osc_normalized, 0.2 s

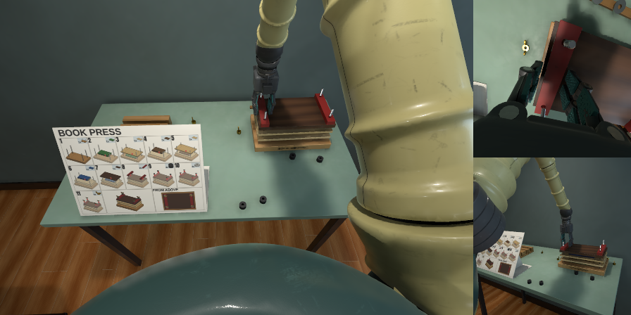R 773 -290 152, -1 0 -100, -19 -98 0, 44. Head -14 52. Camera 123 -19 722, 60 -15 -78, -25 -97 0

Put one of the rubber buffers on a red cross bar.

[-0.007, 0.013, 0.141, 0.000, 0.000, 0.000, 0.21, 0.000, 0.000]
